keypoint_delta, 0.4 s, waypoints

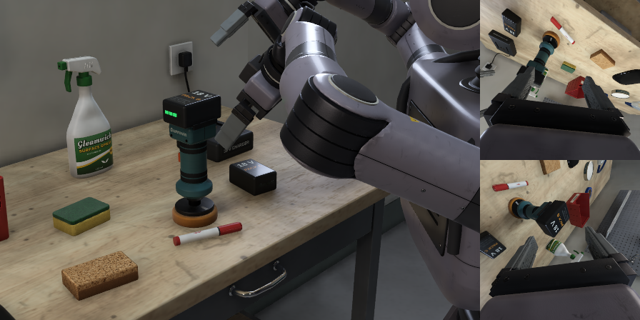R -9 296 1227, -74 64 -21, -55 -75 -37, 94. L 6 350 1015, -43 77 48, -52 22 -82, 94. Camera 616, 0 38 93, 100 0 0

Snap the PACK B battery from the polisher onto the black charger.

R455489465556520524502550590 L486555508472461551508464523
